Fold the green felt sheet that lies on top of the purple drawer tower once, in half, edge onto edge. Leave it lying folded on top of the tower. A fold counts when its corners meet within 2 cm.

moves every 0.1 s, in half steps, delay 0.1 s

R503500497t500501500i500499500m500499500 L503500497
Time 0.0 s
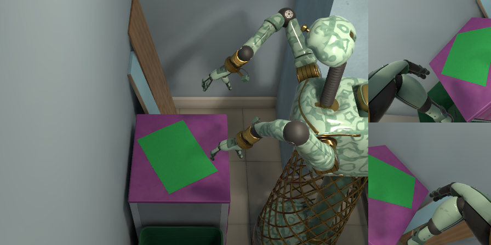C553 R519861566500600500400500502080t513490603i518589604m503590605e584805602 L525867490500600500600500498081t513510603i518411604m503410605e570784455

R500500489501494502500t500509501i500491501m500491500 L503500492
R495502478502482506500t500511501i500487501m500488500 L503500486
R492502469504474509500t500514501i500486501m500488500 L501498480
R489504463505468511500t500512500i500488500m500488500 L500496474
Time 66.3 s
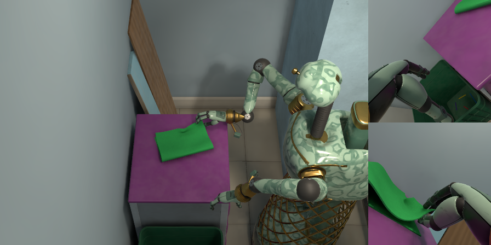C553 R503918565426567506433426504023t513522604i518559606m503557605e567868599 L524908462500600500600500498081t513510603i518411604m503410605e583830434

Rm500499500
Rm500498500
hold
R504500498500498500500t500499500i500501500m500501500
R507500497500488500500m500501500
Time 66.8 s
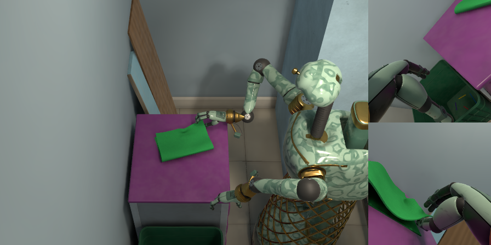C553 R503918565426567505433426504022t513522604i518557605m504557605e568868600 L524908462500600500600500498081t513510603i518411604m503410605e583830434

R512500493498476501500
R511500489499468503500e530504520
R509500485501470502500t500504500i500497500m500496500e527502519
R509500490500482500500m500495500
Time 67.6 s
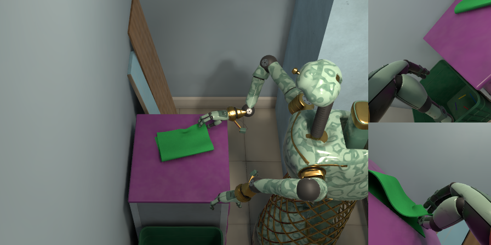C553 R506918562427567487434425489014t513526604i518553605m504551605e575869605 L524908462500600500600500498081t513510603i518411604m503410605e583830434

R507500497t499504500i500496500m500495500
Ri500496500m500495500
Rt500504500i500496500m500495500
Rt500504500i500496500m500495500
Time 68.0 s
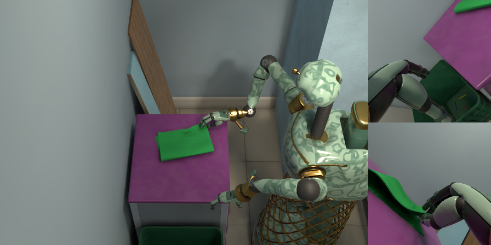C553 R507918561427567487434425489005t512530604i518549605m504545605e575869605 L524908462500600500600500498081t513510603i518411604m503410605e583830434

Rt500504500i500496500m500495500
Rt500504500i500495500m500494500
Rt500506500i500495500
Rt500507500i500494499
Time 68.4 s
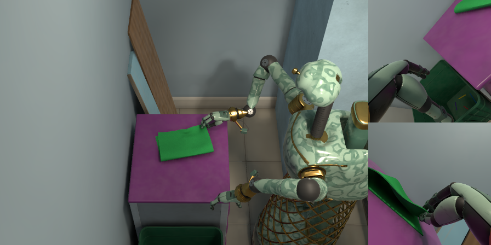C553 R507918561427567487434425489000t512531605i518545606m503541607e575869605 L524908462500600500600500498081t513510603i518411604m503410605e583830434

Rt500503499i500493498
Rt501513496i499492497m500494497
Rt502521492i498488495m501492495
Rt503528488i498485493m501490494
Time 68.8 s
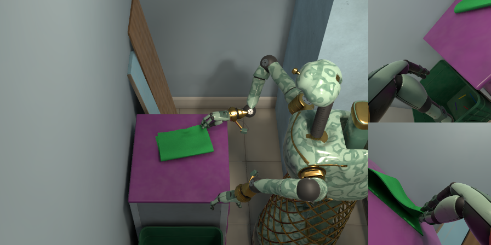C553 R507918561427567487434425489000t512530606i518542605m503541607e575869605 L524908462500600500600500498081t513510603i518411604m503410605e583830434

hold
hold
hold
hold
R500496500487500495500
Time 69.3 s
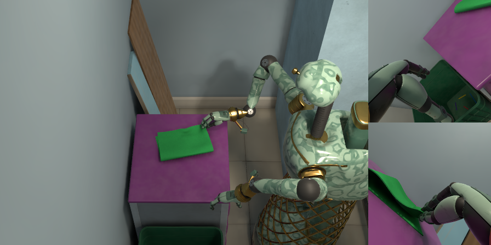C553 R507918561427567487434425489000t512531606i517543606m505541607e575869605 L524908462500600500600500498081t513510603i518411604m503410605e583830434

R498494501473500492500
R498492501466500490500
R498492501464500491500
R498494501465500493500
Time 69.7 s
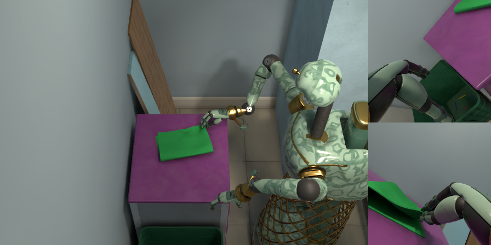C553 R506916561431567471429430507000t512531606i517543606m505541607e578870606 L524908462500600500600500498081t513510603i518411604m503410605e583830434

R500494500467500492500
R500494500466502490500
R498494501466502490500
R498494501467502492500
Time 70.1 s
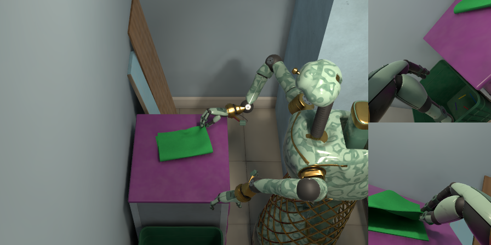C553 R505915561436561454424440525000t512531606i517543606m505541607e581871608 L524908462500600500600500498081t513510603i518411604m503410605e583830434

R500494500465502493500
R501496497465502493500
R499496498467502492500
R499498498467502492500
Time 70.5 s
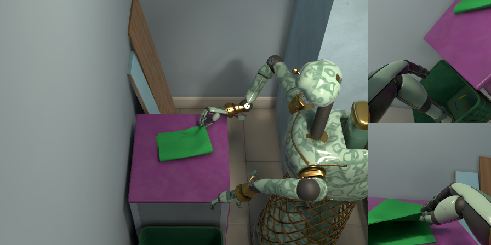C553 R505914561438551440422454541000t512531606i517543606m505541607e582873608 L524908462500600500600500498081t513510603i518411604m503410605e583830434

R499498498467502494500
R502498499481502495500
hold
R503498497500500500500
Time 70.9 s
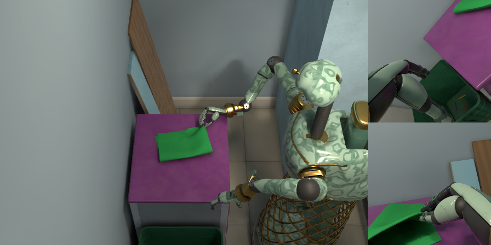C553 R505914560439543433421464549000t512531606i517543606m505541607e583874609 L524908462500600499600500498081t513510603i518411604m503410605e583830434

hold
R502500499
hold
hold
R504502494516500507500
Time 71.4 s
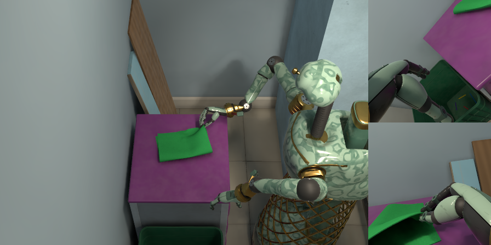C553 R505914560439543433421464549000t512531606i517543606m505541607e582874609 L524908462500600499600500498081t513510603i518411604m503410605e583830434

R505506491529498512500
R505508491533498512500
R505508491534498510500
R506508489534498510500
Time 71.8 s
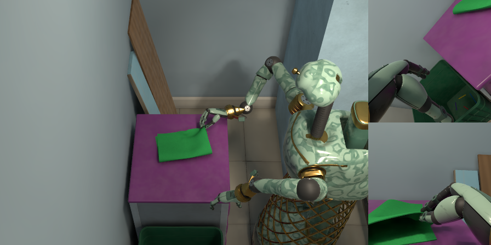C553 R505916559436553444424447536000t512531606i517543606m505541607e580873607 L524908462500600499600500498081t513510603i518411604m503410605e583830434

R506506489535500512500
R507508491535500512500
R505508491532500509500t503526489i499485493
R504504494519500505500t502519493i499491496m499495496
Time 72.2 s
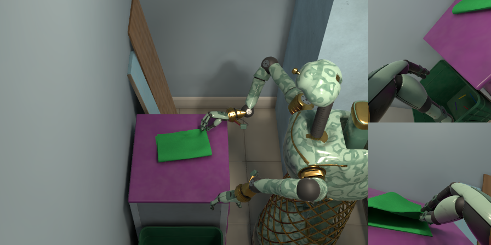C553 R506918558432560459429433520000t512531606i517543606m505541607e575872605 L524908462500600499600500498081t513510603i518411604m503410605e583830434

Rt501505497i500504500m499506499
Rt501495499i501512501m499510498
Rt501492499i501511499m500512498
Rt500491500
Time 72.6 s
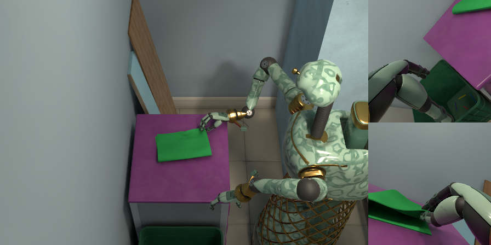C553 R506918557431561460429432518008t513529604i517551606m503550605e575872605 L524908462500600500600500498081t513510603i518411604m503410605e583830434

Rt500495500i500503499m500504500
hold
R504500500t500496500i500504500m500504500
R513498501t500493500i500506500m500507500
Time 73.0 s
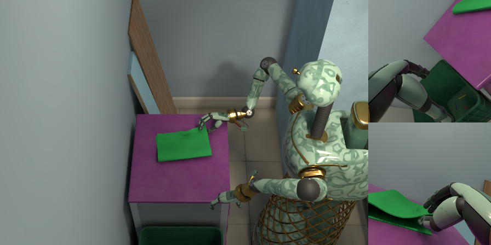C553 R507918558431561460429432518018t513524604i517555605m503555605e575872605 L524908462500600500600500498081t513510603i518411604m503410605e583830434

R525494503502500499500t500496500i500504500m500504500
R537486506514498498500t500491500i500508500m500509500e544502519
R544478508524498496500t500496500i500504500m500504500e566504525
R540474508528498495500t500492500i500508500m500508500e571508521
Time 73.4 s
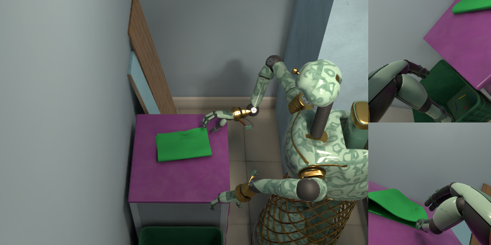C553 R514915559433566466428432511034t513516604i518563605m503563605e586873610 L524908462500600500600500498081t513510603i518411604m503410605e583830434

R529472503526496494500e561512512
R516482498516496496500e534510503
Re509502501
hold
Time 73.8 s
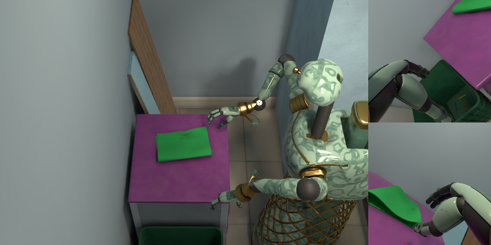C553 R518912560435571473426433501044t512511604i518568605m503568605e594875612 L525908462500600500600500498081t513510603i518411604m503410605e582830434

R502498499t500499500
R502500499503500501500t500504500i500496500m500496500
R494510502512502508500t500505500i500498500m500499500
R484520504521502513500t501510499i500495500m500498500
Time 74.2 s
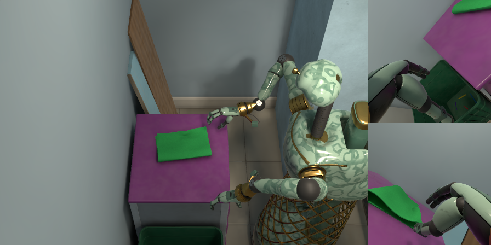C553 R517913560433571477427431499040t512514604i518566605m503566605e591873611 L525908462500600499600500498081t513510603i518411604m503410605e582830434

R477524501523502514500t500504500i500495500m500495500
R471524499523500514500t500504500m500495500
R470516495i500496500m500495500
R472508494503500503500t500500501i500500501m501500500
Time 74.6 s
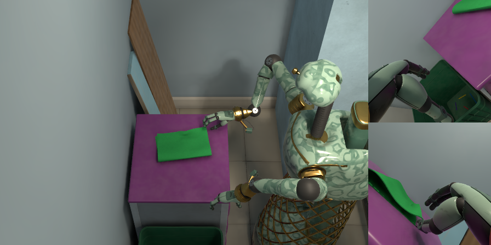C553 R510918560427567486434426488029t513519604i518561605m503561605e577870606 L524908462500600499600500498081t513510603i518411604m503410605e582830434

R476502495t500506499i500496500m500498500
R482500492t500501500i500498500m500498500
R492498486t500506499i500495499
R502498480t500498500i501500500
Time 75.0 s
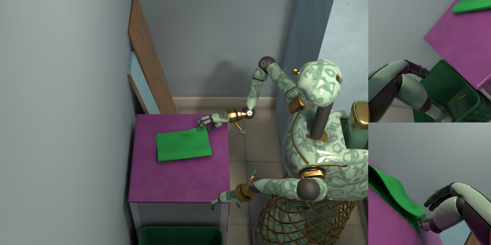C553 R506918559427567487434426489024t513522604i517558605m503559605e572870603 L524908462500600499600500498081t513510603i518411604m503410605e583830434

R508496477i500501500
R509498479
R505498487
hold
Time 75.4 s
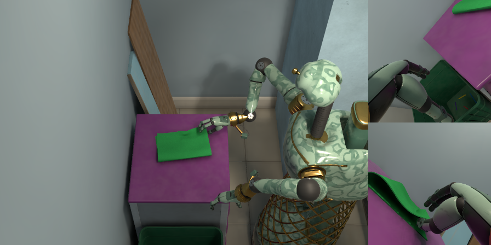C553 R507918555427567487434426489026t513520604i518559605m503559605e569869601 L524908462500600500600500498081t513510603i518411604m503410605e583830434

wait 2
R502500499t500504500i500496500m500496500
hold
R504500498i500496500m500496500
R506500500t500504500i500496500m500496500
